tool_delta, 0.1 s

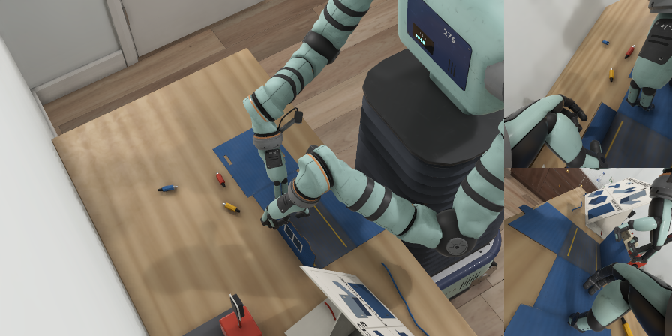R -16 1268 771, 0 100 0, 15 0 -99, 42, tips 13 12 105, 18 66 105, 3 66 105. L 1 1211 651, 18 98 4, 95 -19 25, 23, tips 13 -15 90, 14 -64 91, 5 -37 62. Base. Camera 2042, -5 84 55, 100 6 0

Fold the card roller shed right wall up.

R500498509500500500502t499498500i500498500m500501501 L500500489501500499499t500500500i500500500m500500501
